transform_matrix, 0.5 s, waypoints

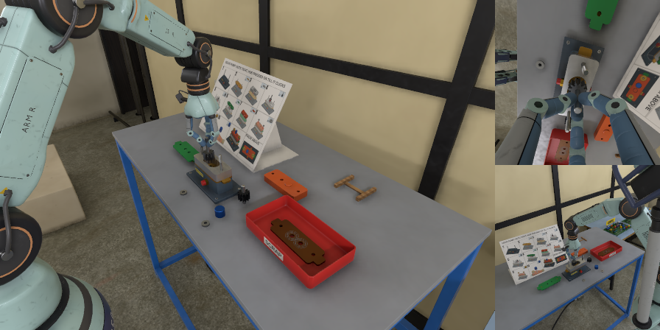R 449 292 142, 2 -1 -100, 99 -12 2, 4, tips 0 -9 146, 9 5 146, -10 5 146. Base. Camera 201 -495 568, 36 76 -53, 89 -45 -4
matrix: 0.124 0.992 0.022 0.449 0.992 -0.124 -0.005 0.292 -0.003 0.023 -1.000 0.142; gripper: 0.004; thumb: 0.000 -0.009 0.146; index: 0.009 0.005 0.146; middle: -0.010 0.005 0.146
base: 0.000 0.000 0.000

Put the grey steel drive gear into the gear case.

matrix: 0.124 0.992 0.022 0.448 0.992 -0.124 -0.005 0.292 -0.003 0.023 -1.000 0.138; gripper: 0.000; thumb: 0.000 0.002 0.140; index: -0.008 -0.005 0.136; middle: 0.007 -0.004 0.136
